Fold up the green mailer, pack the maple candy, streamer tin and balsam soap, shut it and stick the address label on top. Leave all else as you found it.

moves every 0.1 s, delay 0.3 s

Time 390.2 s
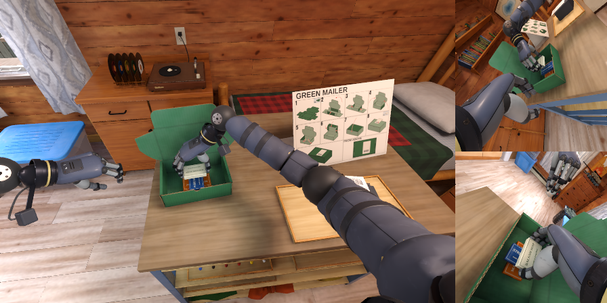C546 R469639355499600499402499478070t515503624i521588626m504589625r487589621l472586609e552599314 L414621333509594532416525452030t515476624i524431625m507431625r490460566l478461559e362570234 E488546

hold
hold
hold
Rt500513500i499493500m500496500r501498500
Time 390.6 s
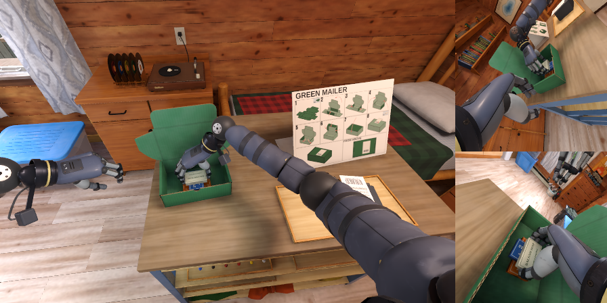C546 R469647355499600500402499478070t515503624i521588626m504589625r487589621l472586609e551602312 L414621333509594532416525452030t515476624i524431625m507431625r490460566l478461559e362570234 E487546

Rt500504500i500498500m500499500r500499500
Rt500499500i500501500m500501500r500501500l500501500
Rt500498500i500502500m500502500r500502500l500502500
Rt500497500i500503500m500503500r500504500l501501500
Rt500496500i500504500m500504500r500505500l500502500
Rt500495500i500507500m500507500r500507500l500510496
hold
Rl500507497
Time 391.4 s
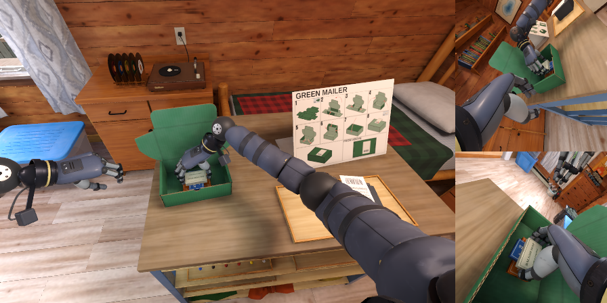C546 R469647355499600500402499478075t515500624i521591626m504591625r488591621l472588609e551602312 L414621333509594532416525452030t515476624i524431625m507431625r490460566l478461559e362570234 E488546

hold
R500498500
R500486500
R500474500
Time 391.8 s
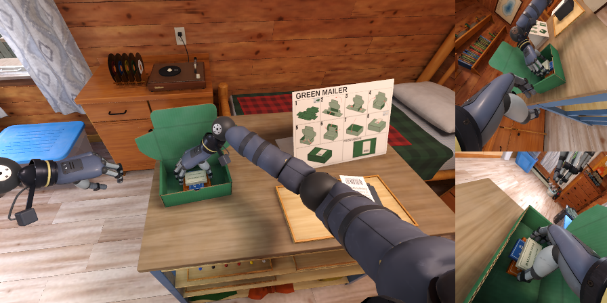C546 R469647355499600500402499478087t515495624i521598625m504598625r488598622l472598606e551602312 L414621333509594532416525452030t515476624i524431625m507431625r490460566l478461559e362570234 E488546

R500479500
hold
hold
R500500500
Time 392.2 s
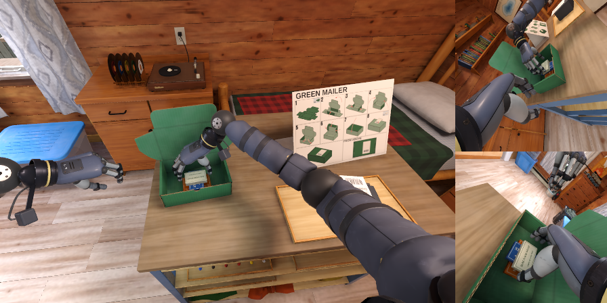C546 R469640355498600500402498478087t515495624i521598625m504598625r488598621l472598605e552600313 L414621333509594532416525452030t515476624i524431625m507431625r490460566l478461559e362570234 E488546

Li500499500
Rt500501500 Lt500504501i500494502m500497501r500500501
Lt500515502i499483503m499488502r499501514l501502505
Lt500526501i498472501m499480503r498490539l501500526
Lt500527499i497473498m498469500r495455553l497476546
Lt500522496i498482496r498433538l492440537
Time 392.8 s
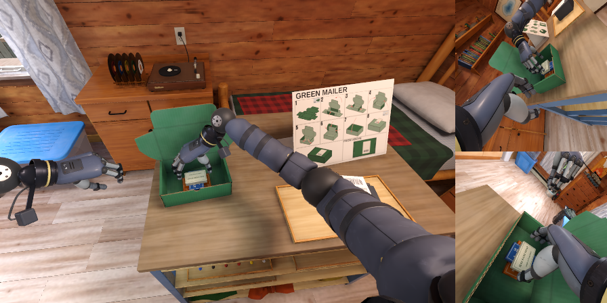C546 R469640355499600500402499478087t515495624i521598625m504598625r488598621l472598605e552600313 L414621333509594532416525452030t515476624i524431625m507431625r490460566l478461559e362570234 E488546

Lt500512497i499492497m499484497r500451515l490439515
Lm499494498r501477500l496464497
Lr500492498l501488496
R501496500t500505500i500496500m500495500r500496500l500504498 L500500500500499500500t500492501i500501500m500504500r500500499l502512504
